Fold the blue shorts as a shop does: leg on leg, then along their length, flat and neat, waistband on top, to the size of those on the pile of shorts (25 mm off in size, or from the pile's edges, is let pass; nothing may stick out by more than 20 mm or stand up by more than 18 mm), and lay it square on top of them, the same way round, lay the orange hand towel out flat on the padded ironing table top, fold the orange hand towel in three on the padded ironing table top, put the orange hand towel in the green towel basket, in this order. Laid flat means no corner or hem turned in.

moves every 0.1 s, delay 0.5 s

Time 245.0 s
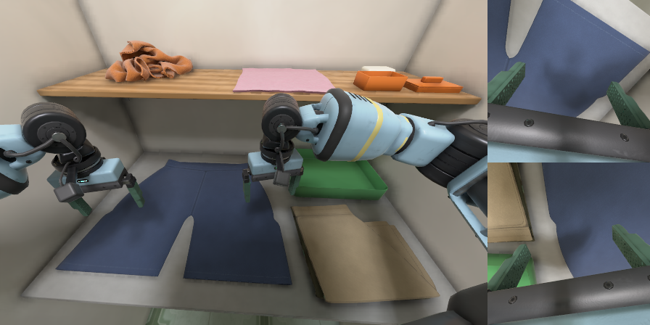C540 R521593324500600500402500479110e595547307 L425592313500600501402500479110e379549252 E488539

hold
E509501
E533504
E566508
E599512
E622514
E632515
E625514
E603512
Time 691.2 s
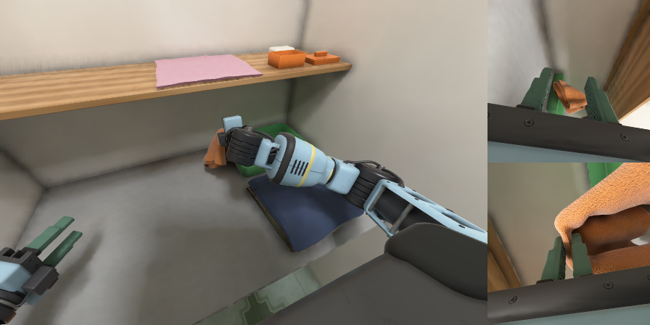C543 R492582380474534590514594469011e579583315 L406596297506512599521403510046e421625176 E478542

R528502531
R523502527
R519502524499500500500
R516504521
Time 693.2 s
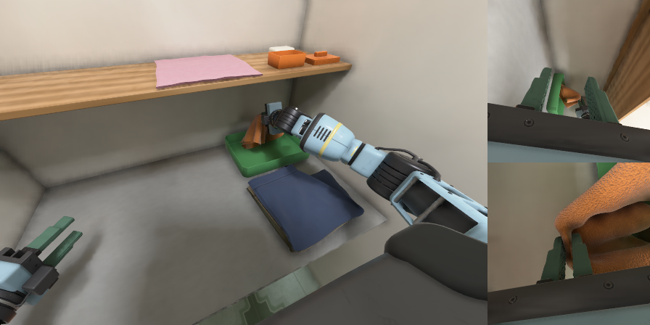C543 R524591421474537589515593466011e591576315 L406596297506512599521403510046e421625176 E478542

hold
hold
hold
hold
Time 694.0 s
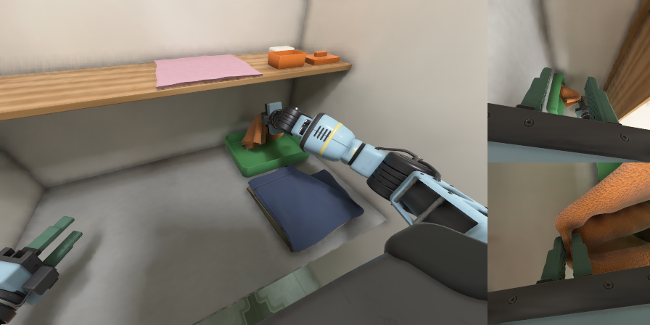C543 R524591421474537589515593466011e591575315 L406596297506512599521403510046e421625176 E478542

hold
R498500504
R496500508
R495501509
R496501508
R497501508
R497502507500500499500
R497503506
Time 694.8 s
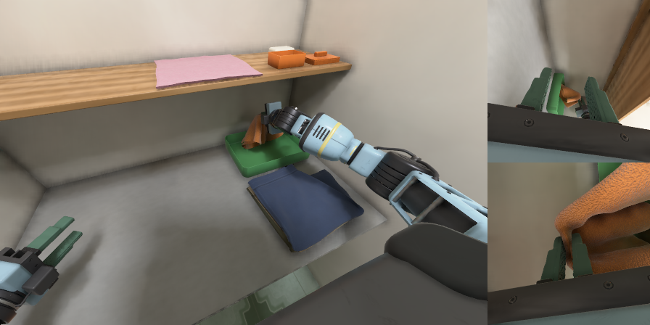C543 R524592423474537589515593466011e589575316 L406596297506512599521403510046e421625176 E478542

R497503504
R499504502
R501505500499501500500
R501507498498501499500
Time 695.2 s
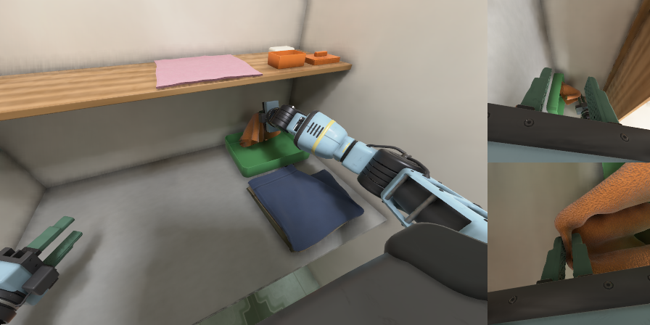C543 R522592426474537589516593466011e585575317 L406596297506512599521403510046e421625176 E478542

R501509496498500499500
R502510495497500499500
R504511494496500498500
R504512493496500498500
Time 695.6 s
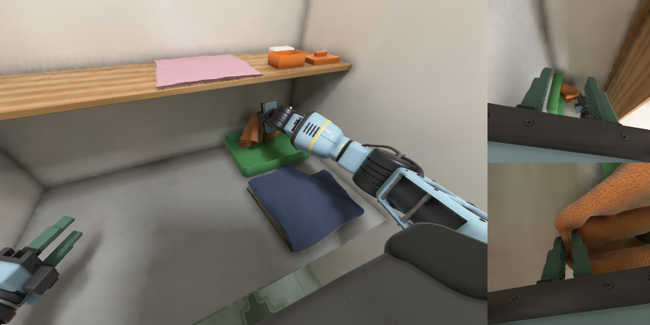C543 R521594427475538589516592465011e583575318 L406596297506512599521403510046e421625176 E478542

R503512492495500498500e506498499
R503511492495500498500e506496500
R504511491494500497500
R505513490493500497500
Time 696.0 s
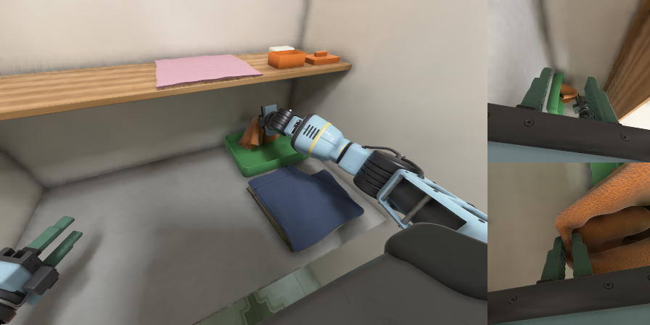C543 R522598425476542588518591462011e584576317 L406596297506512599521403510046e421625176 E478542

R505513489493500497500
R505513488493500497500
R506513488492500496500
R506513488491500496500
